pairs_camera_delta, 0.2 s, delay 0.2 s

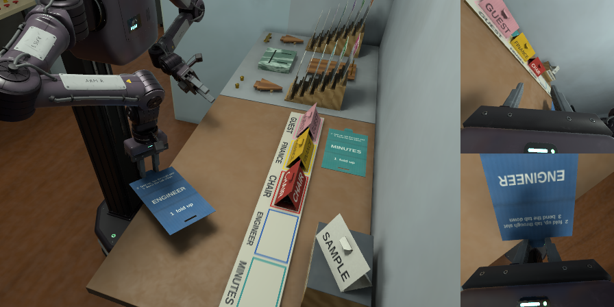R -238 52 1008, -6 79 61, -77 34 -53, 31. L -77 -204 1189, 68 62 -39, -24 -31 -92, 56. Base. Camera 783, 0 -75 -66

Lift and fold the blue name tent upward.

R: position x=+58 y=-49 z=+33 rotation rx=+1.1 ry=+9.8 rz=+14.4 grip=-31 | L: position x=+1 y=+0 z=+1 | base forward=+0 left=+0 turn_left=+0.0
